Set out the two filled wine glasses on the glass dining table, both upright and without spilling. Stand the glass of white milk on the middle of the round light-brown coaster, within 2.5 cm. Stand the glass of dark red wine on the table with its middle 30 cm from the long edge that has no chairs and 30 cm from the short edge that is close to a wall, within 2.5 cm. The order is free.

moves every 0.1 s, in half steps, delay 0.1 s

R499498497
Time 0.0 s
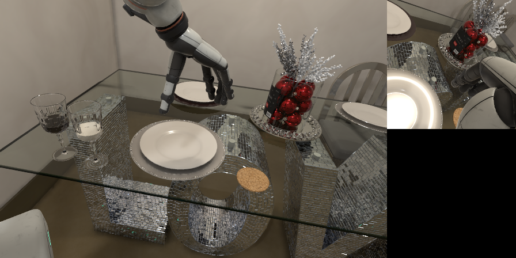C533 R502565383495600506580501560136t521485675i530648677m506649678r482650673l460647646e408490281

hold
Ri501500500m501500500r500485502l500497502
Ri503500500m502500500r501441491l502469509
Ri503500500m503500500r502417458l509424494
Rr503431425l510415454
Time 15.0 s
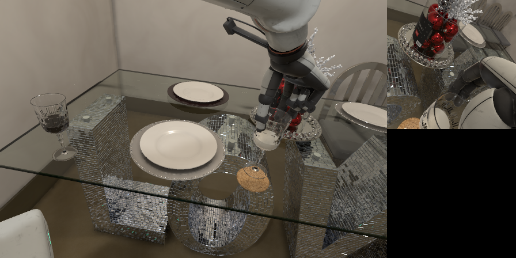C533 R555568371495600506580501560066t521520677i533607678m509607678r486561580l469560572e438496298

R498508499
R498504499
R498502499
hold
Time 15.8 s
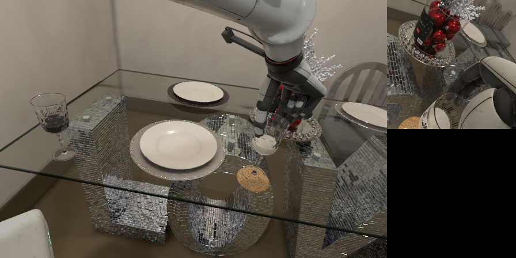C533 R555572371495600506580500560066t521520677i533607678m509607678r486561580l469560572e438496298

R496496498
hold
hold
hold
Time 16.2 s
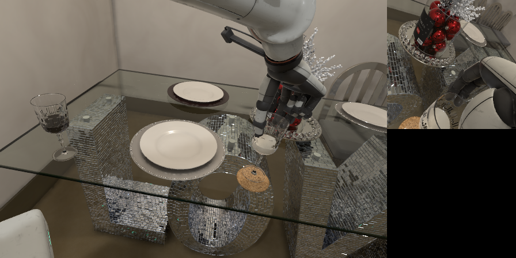C533 R555571371495600506580500560066t521520677i533607678m509607678r486561580l469560572e438495298

R501498498
R501500498
R501504498
R500508500
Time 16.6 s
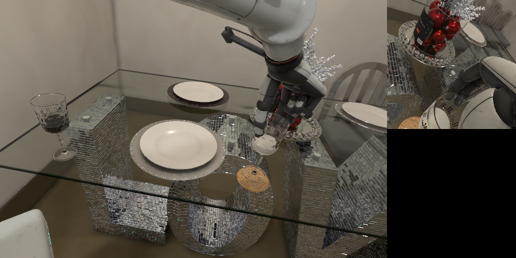C533 R555572371495600506580500560066t521520677i533607678m509607678r486561580l469560572e438496298

R500510500
R498510499
R498508499
R499506497
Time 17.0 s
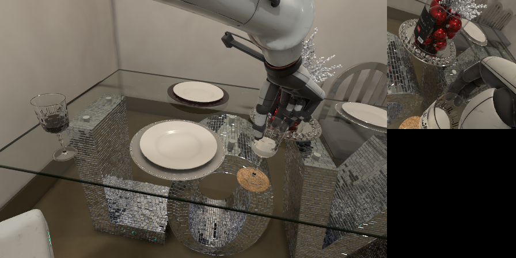C533 R555574371495600506580500560066t521520677i533607678m509607678r486561580l469560572e438496298

R499504497
R498502499
R498502499
R498502499
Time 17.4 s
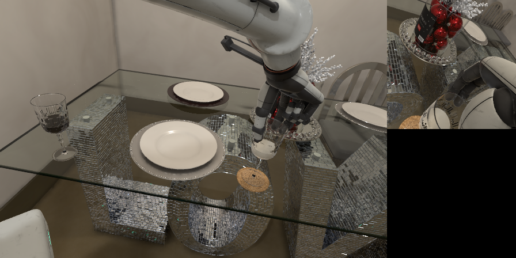C533 R555576371495600506580500560066t521520677i533607678m509607678r486561580l469560572e439496298

R499500497
hold
hold
hold
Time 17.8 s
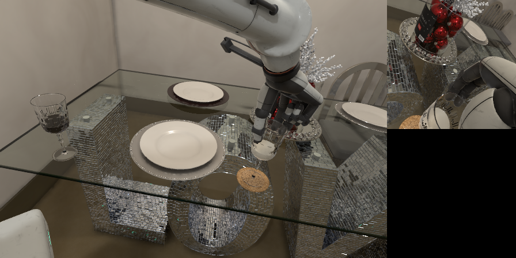C533 R555576371495600506580500560066t521520677i533607678m509607678r486561580l469560572e439496298

R498500499t500509500i500496500m500495499
R498502499t499500500i500499500m500499500
Rt500499500i500501500m500501500
Rt500499500i500502500m500502500
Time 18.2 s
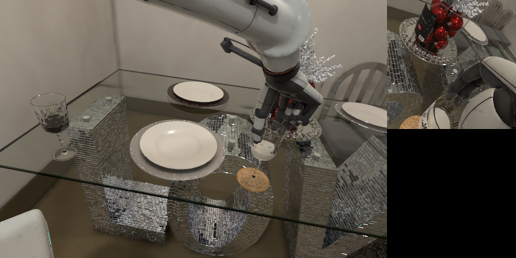C533 R555576371495600506580500560068t521518677i533607678m509608678r486561580l469560572e439496298

Rt500499500i500503500m500503500
Rt500498500i500503500m500503500
Rt500493500i500510500m500510500r500497504l501497503
Rt500489500i500515500m500514500r500496505l500498504
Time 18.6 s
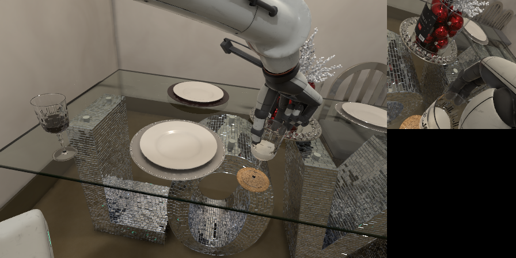C533 R555577371495600506580500560073t521516677i534610678m509611678r486561580l469560572e439496298

Rt500486500i500518500m500517500r500498509l501497508
Rt500491500m500512500r500499506l500500505
Rt500496500l501500503
Rr500500503l501500502
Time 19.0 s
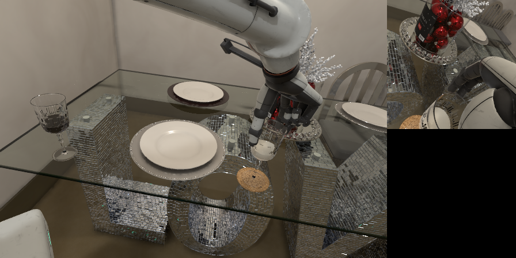C533 R555577371495600506580500560106t521502677i534629678m509629678r486558588l469556580e439496298

Rr500500503l500500502
Rr500500503l500500502
Rr500500503l500500502
hold
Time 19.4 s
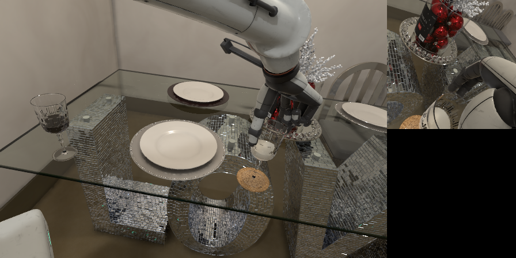C533 R555577371495600506580500560108t521501677i534630678m509631678r486557592l469556583e439496298

Rl501499502
R499492497
R497482496
R499466497
R498454499
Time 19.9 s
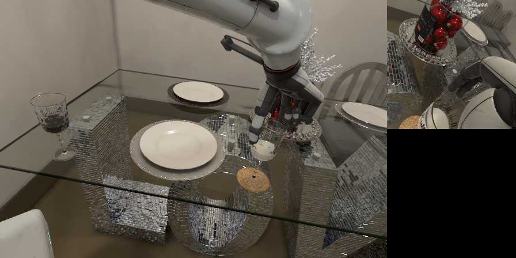C533 R555574371495600506580500560108t521501677i534630678m509631678r486557594l470555585e438496298

R498446499
R498448499
R499462497
R498480499
